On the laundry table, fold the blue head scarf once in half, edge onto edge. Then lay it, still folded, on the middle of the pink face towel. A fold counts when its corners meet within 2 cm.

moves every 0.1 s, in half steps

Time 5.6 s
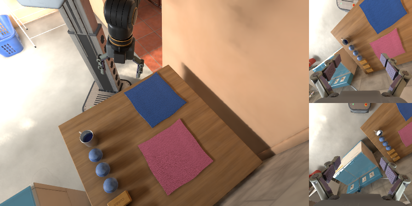C560 R347584328500600500598500482106e328548405 L466628347478598498598522502106e488566431

L572772503500452511500e508608497
L591782544501448504500e507614518
L606782589504446499500e505610541
L618766628506448491500e504600557
L621740662507450484500e501584565
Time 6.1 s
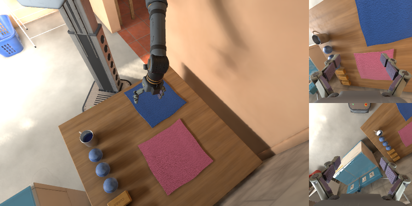C560 R347584328500600500598500482106e328549405 L486686360477597493589524538106e489589434

L619704682508456480500
L610664688508464477500
L595624675510470479500
L574588647508478480500
L550554607507486484500
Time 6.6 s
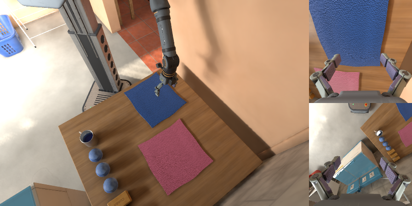C560 R347584328500600500598500482106e328549405 L507717394491599495580510559106e489600448

L528526563504492490500
L510508530
hold
hold
hold
hold
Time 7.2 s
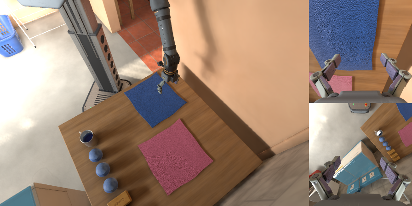C560 R346584328500600500598500482106e328549405 L509719399494600496579507561106e489601450

hold
hold
L497492506
hold
hold
hold
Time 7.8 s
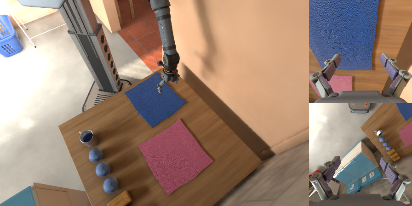C560 R346584328500600500598500482106e328549405 L509719400494600496579507561106e489599450

hold
L513516513500500500460
L527536521500500500460
L532552528500500500460
L524552524
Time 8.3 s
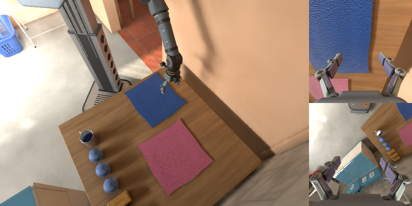C560 R346584328500600500598500482106e328549405 L513725402494600496579507561093e486608453

L514544517499500499460
L504538510500500497465
L500530506
L497526503
L497518503
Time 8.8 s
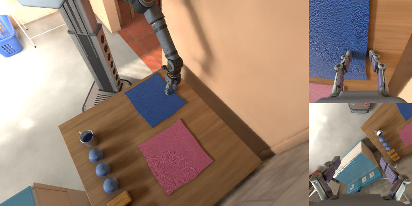C560 R346584328500600500598500482106e328549405 L515732404494600496579507561052e480619453

hold
hold
hold
hold
L499506504499500501500
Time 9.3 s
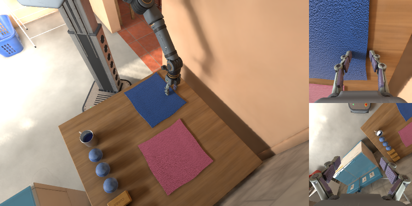C560 R346584329500600500598500482106e328549405 L515732404495600496579506561052e480620452

hold
hold
hold
L496502501500500500486
L493498499
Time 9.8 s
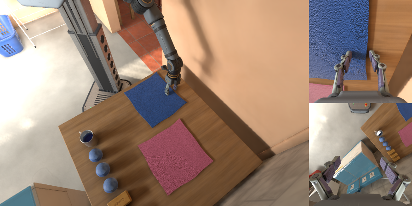C560 R346584329500600500598500482106e328549405 L515732404495600496579506560052e480620453

L491496497
L491496497500500500500
L490494499508500491500
L489492497517500480500
L487490496522500471500
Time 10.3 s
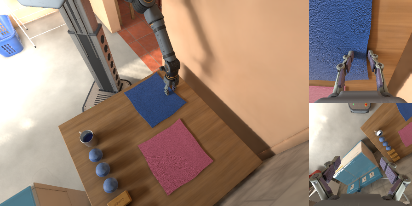C560 R346584328500600500598500482106e328549405 L513731402501600501580499560039e480619453

L489488497524500467490
L489486495518500476500
L486480492
L487480490
L489480495501500499490
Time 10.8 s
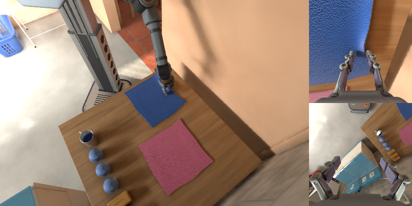C560 R347584328500600500598500482106e328549405 L511728401514598511578483560032e480619453

L490486499500500500466
L493490499
L493492499
L493494496
L493492496501500499500
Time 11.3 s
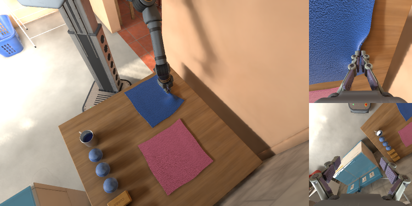C560 R346584328500600500598500482106e328549405 L509727400514598511578483560003e481618453

L490490496501500496500
L480480489507500490500
L473472485510500487500
L476472485508500489500
hold
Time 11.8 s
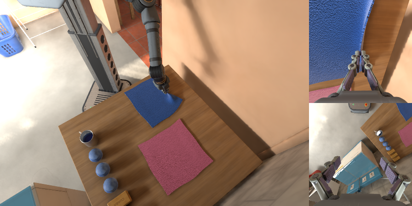C560 R346584328500600500598500482106e328549405 L506723397520597515577475559003e481618452

hold
hold
hold
hold
hold
hold
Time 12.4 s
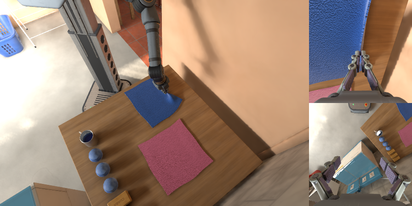C560 R347584328500600500598500482106e328549405 L506723397520597516577474558003e481618452

L471482483506500494500
L449468464508500489500
L424458446510500487500
L419460440510500487500
L414470439508500489500
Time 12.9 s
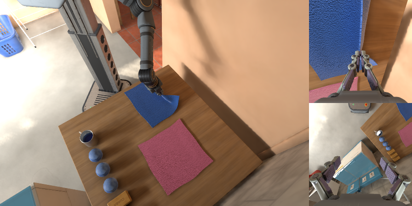C560 R346584328500600500598500482106e328549405 L496718390526594520575467557003e477624449

L413480438507500490500
L413492438506500491500
L414500439507500490500
L421510443507500490500
L429514450507500490500
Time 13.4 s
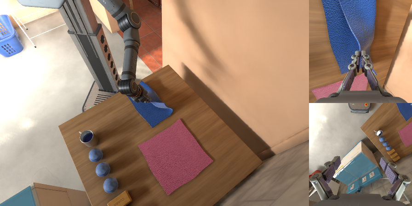C560 R347584328500600500598501482106e328549405 L479716376532591525573459555002e460639440

L439518457507500490500
L446522464505500489500
L453526468505500489500
L459528474506500491500
L470520482
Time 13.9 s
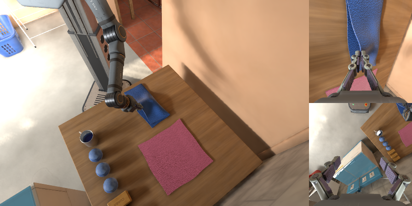C560 R346584328500600500598500482106e328549405 L467722368539587530569451553002e443645428

L483510492
L494500497499502499500
hold
L499498504
L499498504
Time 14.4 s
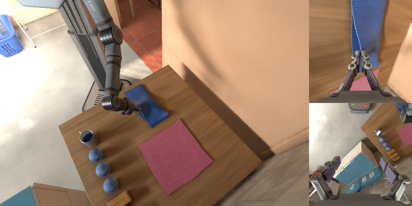C560 R347584328500600500598500482106e328549405 L466723367540587530569450552002e440646426

hold
hold
hold
L500500503
L500512503
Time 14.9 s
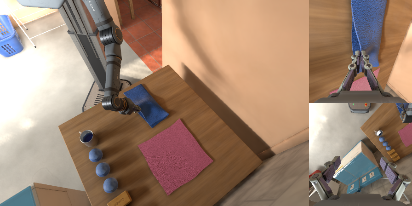C560 R346584328500600500598500482106e328549405 L465723367540587530569450552002e440646426

L499526501
L497528503
L499520501500500500512
L503504506
L506496508
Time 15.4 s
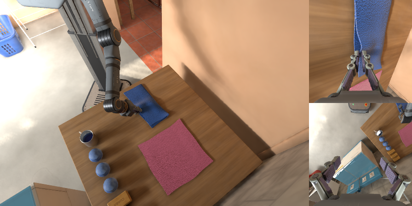C560 R346584328500600500598500482106e328549405 L466728367540587531569450552010e438645424

L506492508
hold
L499494501
L494492500
L490486496
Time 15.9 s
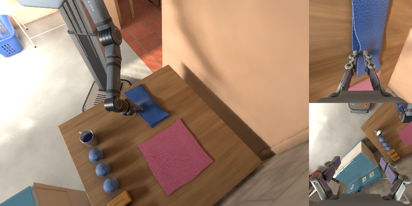C560 R347584328500600500598500482106e328549405 L466727367540587530569450552014e439645425

L484478496497500500506
L472464515493500507500
L462454539489502514508
L468462553492514517500
L481478554496528516503
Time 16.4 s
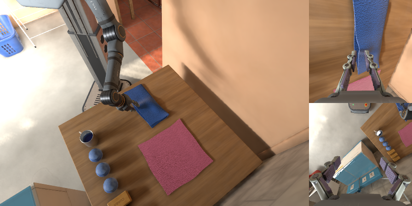C560 R346584328500600501598500482106e328549405 L461721371535590525573457553022e444647435

L492492545500538514500
L494496541502542513500
L493496538503544511503
L492494540502544510505
L492494540502544510500
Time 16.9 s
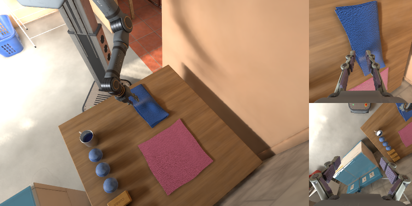C560 R346584328500600500598500482106e328549405 L460720379533593515589464529030e451646449

L491492541502544510503
L491492541502544510500
L491492541502544510500
L494494541503544508500
L495494540502544507505
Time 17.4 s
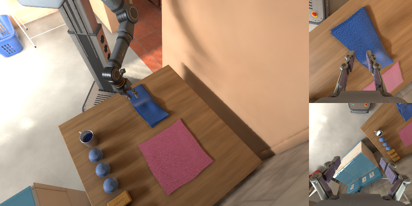C560 R346584328500600500598500482106e328549405 L458718387530595506595470498033e459640460

L496494538502544507500
L496496538502544507500
L498496540502544507500
L499498538500544508505
L499498538502546510500
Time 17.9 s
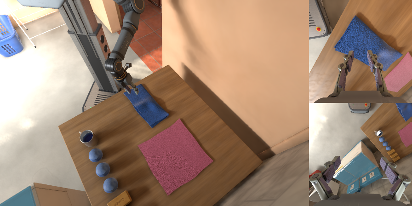C560 R346584328500600500598500482106e328549405 L458718395526597498591475467043e468632468

L498498537502546510503
L496498538503544508500
L493498538502544510500
L492500543502544510500
L489500543503544511505
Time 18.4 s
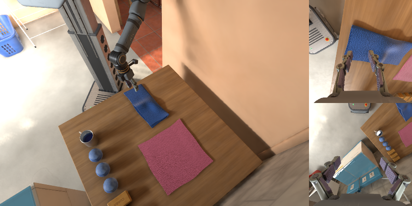C560 R346584328500600500598500482106e328549405 L457718403517598492577481439046e477620470

L486500543503544511500
L485498541504540513500
L486498531502528510500
hold
hold
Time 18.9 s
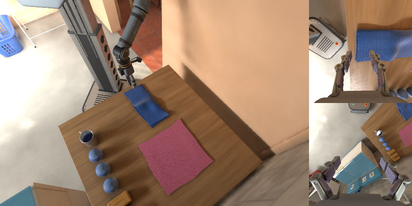C560 R346584328500600500598500482106e328549405 L455718410508599490561487421051e483610469

hold
L500496503
hold
hold
hold
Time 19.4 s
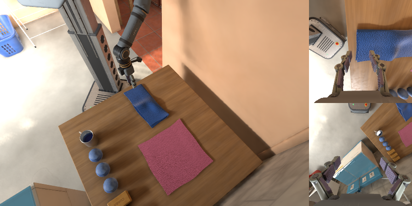C560 R346584328500600500598500482106e328549405 L455718410507599490561488421051e484609468

L501516499500502500500
L504536493500504500500
L504548493500504500500
L503548494500504500500
L501540499
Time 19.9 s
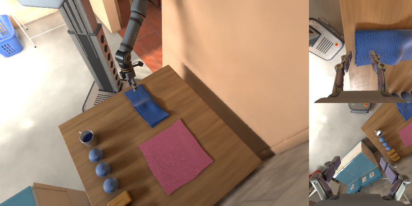C560 R346584328500600500598500482106e328549405 L456726408507599490559488420051e477619474

L501534499
L500528500
L499524501
L497516503
L500506503499500499486
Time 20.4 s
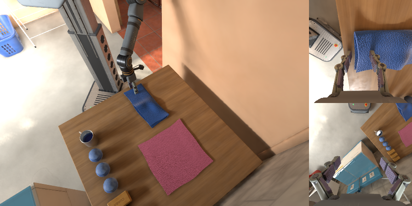C560 R346584328500600500598500482106e328549405 L456732408507599490558488420051e470626476

L500500500
L503498497500500500500
L504498496
L504498499503500503497
L504498496511500508500
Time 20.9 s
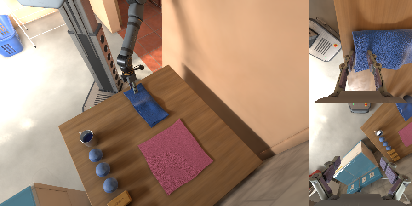C560 R346584329500600500598500482106e328549405 L456731407507599490558488420036e471625475

L504496496523500517497
L507492493531500522500
L508490491533500524500
L510486490524500518500
L510480487
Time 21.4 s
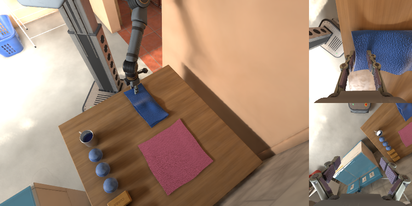C560 R346584328500600500598500482106e328549405 L458729405493599509558511420033e474625466

L508480489
L506480491500500500490
L504486496500500500467
L503490497
L504492496
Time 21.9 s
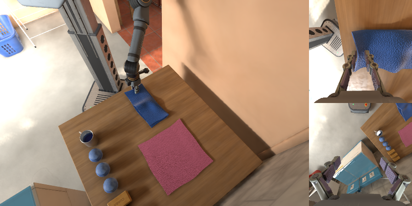C560 R346584328500600500598500482106e328549405 L459727403493599510558512420018e476623463

L504494496
L506492494501500501500
L506490494
L510478490500500500500
L510466487496500496500
